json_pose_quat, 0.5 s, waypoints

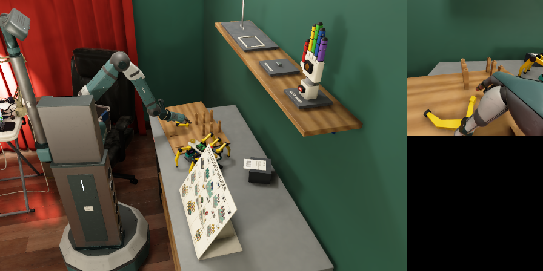R 297 -528 52, 59 -22 -78, -32 -95 3, 65, tips 15 -8 124, 15 100 126, 7 43 74. Base. Camera -1552 -529 1258, 81 -6 -58, -7 -100 0
{"arm": {"position": [0.297, -0.528, 0.052], "rotation": [0.068, 0.931, -0.146, 0.328], "gripper": 0.065, "thumb": [0.015, -0.008, 0.124], "index": [0.015, 0.100, 0.126], "middle": [0.007, 0.043, 0.074]}, "base": [0.000, 0.000, 0.000]}

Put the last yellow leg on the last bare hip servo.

{"arm": {"position": [0.300, -0.528, 0.024], "rotation": [0.051, 0.949, -0.120, 0.289], "index": [0.015, 0.101, 0.125]}}
